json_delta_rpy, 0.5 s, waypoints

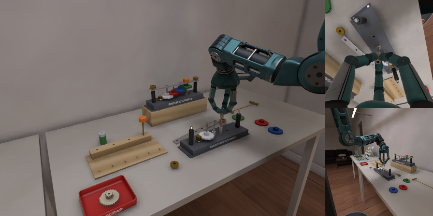R 405 33 927, 0 0 -100, -56 83 -1, 7, tips 0 -13 152, 9 5 152, -11 6 152. Base. Camera -151 546 1257, 83 -39 -40, -44 -90 -3

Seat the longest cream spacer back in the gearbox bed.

{"arm": {"position": {"x": 1.9, "y": -22.3, "z": 8.6}, "grip": 0.00, "thumb": {"thumb_x": 0.0, "thumb_y": 8.4, "thumb_z": -3.7}, "index": {"index_x": -10.0, "index_y": -7.0, "index_z": -6.0}, "middle": {"middle_x": 9.9, "middle_y": -6.4, "middle_z": -5.8}}}
